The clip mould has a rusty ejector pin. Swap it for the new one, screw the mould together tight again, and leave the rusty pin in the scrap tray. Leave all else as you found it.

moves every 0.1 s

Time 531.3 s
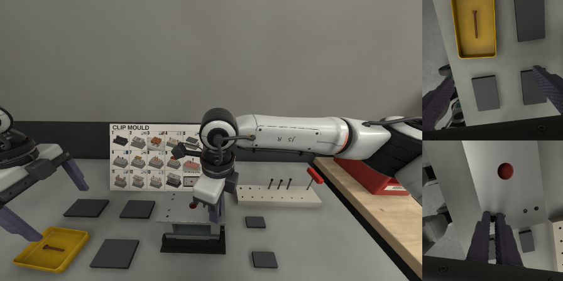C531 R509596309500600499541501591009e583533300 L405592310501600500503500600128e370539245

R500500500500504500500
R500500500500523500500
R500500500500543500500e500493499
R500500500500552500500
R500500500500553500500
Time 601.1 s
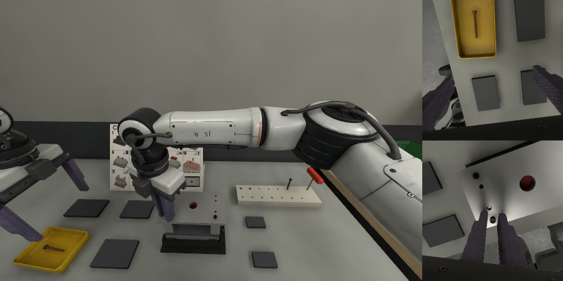C531 R476596309499600500591501460017e549528299 L405592310501600500503500600128e370539245

R500500499500448500500
R500500500500448500500
R500500500500448500500
R500499499500448500500
R500499500500448500500e500501500
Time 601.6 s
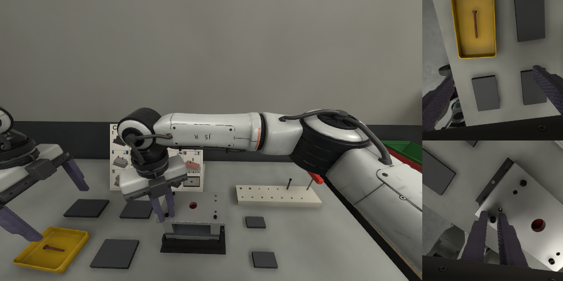C531 R476596309500600499583501555017e550531300 L405592310501600500503500600128e370539245

R500500500500452500500
R500500500500470500500
hold
hold
R500500500500500500483
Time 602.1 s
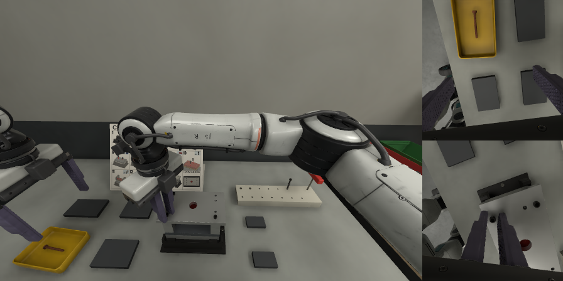C531 R475596310500600499550501587017e550531300 L405592310501600500503500600128e370539245

hold
hold
hold
hold
hold
R500500500500504500500
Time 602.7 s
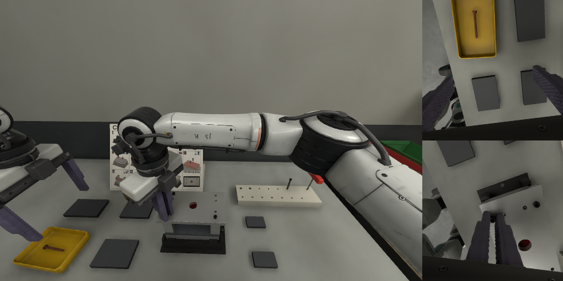C531 R475596310500600499550501587009e550531300 L405592310501600500503500600128e370539245

R499501500500523500500
R499501500500543500500
R499501500500552500500
R499501500500553500500
R499501500500553500500
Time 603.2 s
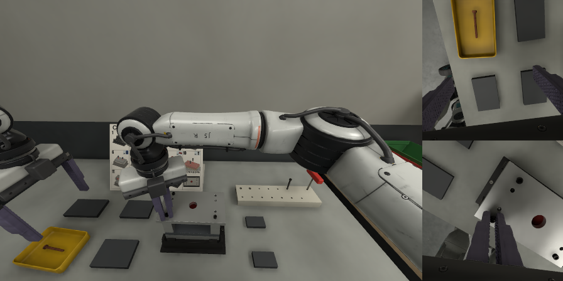C531 R476596309500600499596501529009e549529299 L405592310501600500503500600128e370539245

R499501500500553500500
R499501500500554500500
R500501500500554500500e500491498
R500501500500553500500
R499501500500553500500
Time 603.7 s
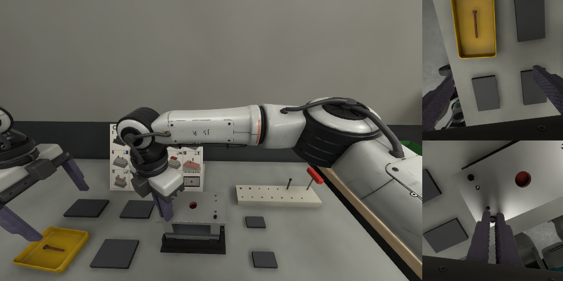C531 R476596309499600500575500434009e549525299 L405592310501600500503500600128e370539245

R499501500500553500500
R499501500500553500500
R499501500501554500500
R499501500501554500500
R499501500500553501500
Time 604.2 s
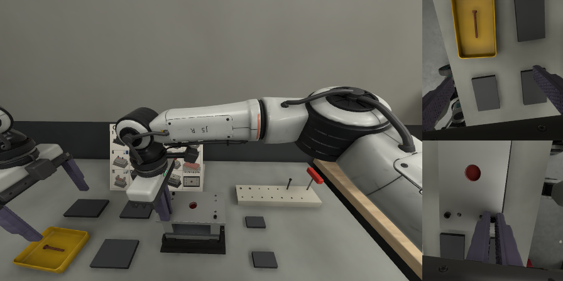C531 R475596308500600501492501400009e548522297 L404592310501600500503500600128e370539245

R500501500500553501500
R500501500500553500500e498488495
R500501500500553500500
R499501500500553500500
R499501500500554500500
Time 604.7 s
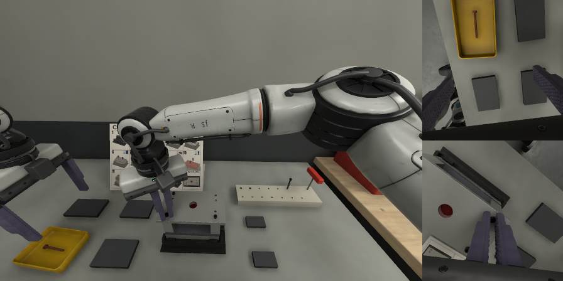C531 R474596308500600501407500464009e548516295 L404592310501600500503500600128e370539245

R500501500500554500500
R500501500500553500500
R500501499500553499500
R500501499500553499500
R499501499500553500500
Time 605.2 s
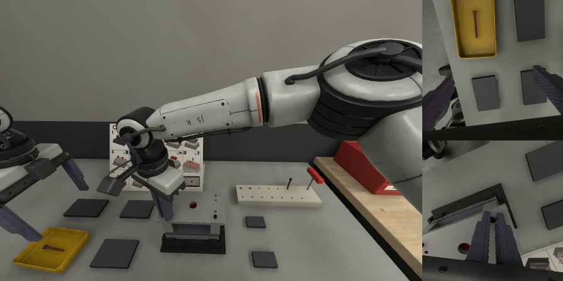C531 R474596309501600501415501553009e546510292 L405592310501600500503500600128e370539245

R499501500500553500500
R499501500500553500500
R500501500500550500515
R500501500500531500508
hold
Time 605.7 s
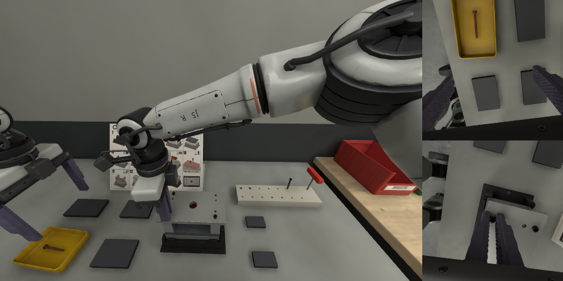C531 R475596310501600499496501600021e543505288 L405592310501600500503500600128e370539245

R500500500500501500500
hold
hold
hold
R500500501500500500504
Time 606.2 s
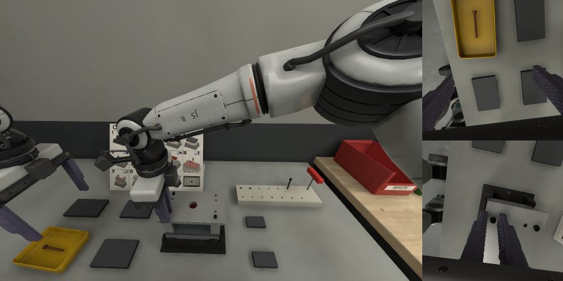C531 R475596309501600499497501600017e543504288 L405592310501600500503500600128e370539245

hold
hold
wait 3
R500500499500477500500
R500500499500455500500
R500500500500448500500
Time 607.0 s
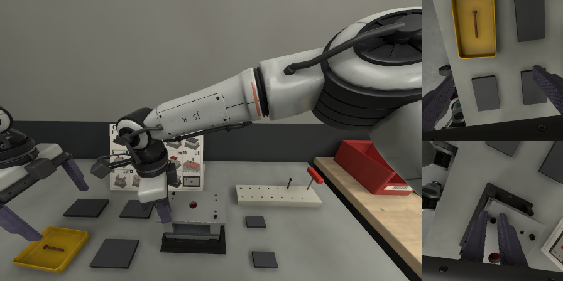C531 R474596309501600500464501593017e544507290 L405592310501600500503500600128e370539245

R500500501500447500500
R500500501500446500500
R500500500500446500500
R500500500500447500500
R500500500500447500500e503508505
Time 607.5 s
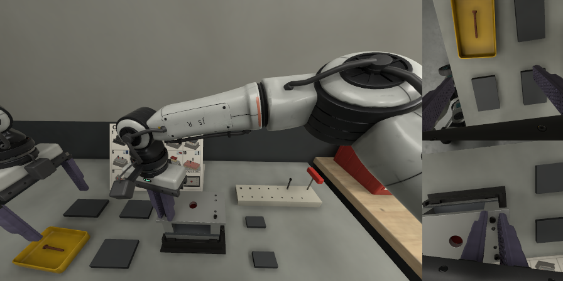C531 R474596309501600501402501518017e547514294 L405592310501600500503500600128e370539245

R500500500500447500500
R500500500500446500500
R500500500500446500500
R500500500500447500500
R500500500500447500500
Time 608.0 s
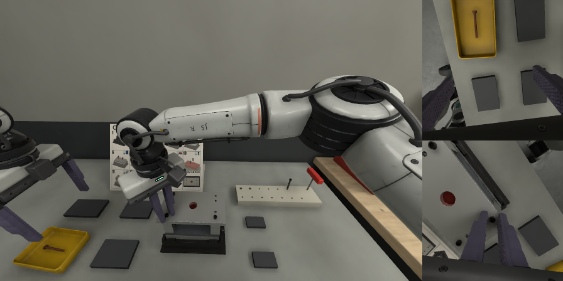C531 R475596308500600501434501425017e548519296 L405592310501600500503500600128e370539245

R500501500500447500500
R499501500500446500500
R500500500500446500500
R500499500500447500500
R500500500500447500500
